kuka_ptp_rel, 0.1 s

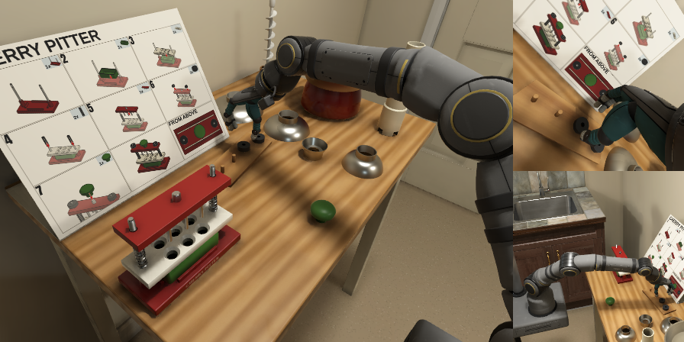R joints 46 46 38 62 -16 44 -18, 627 -200 61, 0 0 -100, 100 0 0, 46, tips 13 10 104, 20 69 105, 5 69 105. Torso joints 389. Base. Camera 230 303 456, 45 -64 -62, -79 -61 5

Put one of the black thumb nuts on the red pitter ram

PTP_REL {A1 -0.01, A2 0.29, A3 -0.37, A4 0.99, A5 -0.25, A6 -1.29, A7 0.00}
GRIP(45.6)
